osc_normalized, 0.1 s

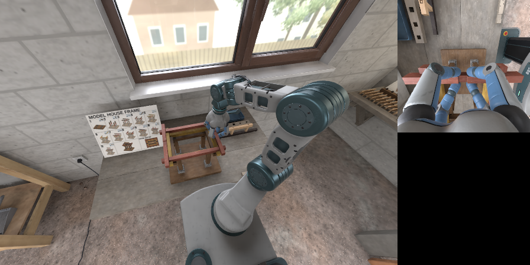R 416 -52 268, 0 0 -100, -69 73 0, 25, tips 0 -22 156, 22 0 157, 0 22 157, -23 0 156. Base. Head -14 52. Camera 13 144 828, 60 -15 -78, -25 -97 0

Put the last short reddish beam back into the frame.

[0.000, 0.000, 0.000, 0.000, 0.000, 0.000, 0.66, 0.000, -0.020, 0.000, 0.020, 0.000, 0.000, 0.000, 0.008, 0.000, -0.013, 0.000, 0.006, 0.000, 0.000, 0.000, 0.000, 0.000]
